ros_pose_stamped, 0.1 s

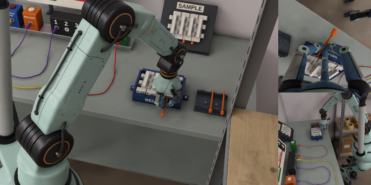R 433 86 52, 0 0 -100, -72 69 0, 4, tips 0 -12 146, 7 6 145, -8 6 145. Base. Camera -173 -670 1054, 39 60 -70, 86 -51 4
pose: {position: {x: 0.4328, y: 0.0865, z: 0.0518}, orientation: {x: -0.393, y: 0.919, z: -0.001, w: 0.001}}
gripper: {position: 0.0043}
thumb: {thumb_x: 0.0000, thumb_y: -0.0118, thumb_z: 0.1464}
index: {index_x: 0.0071, index_y: 0.0057, index_z: 0.1447}
middle: {middle_x: -0.0077, middle_y: 0.0059, middle_z: 0.1446}
base: {forward: 0.0000, left: 0.0000, turn_left: 0.000}

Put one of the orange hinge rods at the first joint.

pose: {position: {x: 0.4413, y: 0.0961, z: 0.0518}, orientation: {x: -0.393, y: 0.919, z: -0.001, w: 0.002}}
gripper: {position: 0.0000}
thumb: {thumb_x: 0.0000, thumb_y: -0.0055, thumb_z: 0.1433}
index: {index_x: 0.0025, index_y: 0.0009, index_z: 0.1417}
middle: {middle_x: -0.0040, middle_y: 0.0020, middle_z: 0.1419}
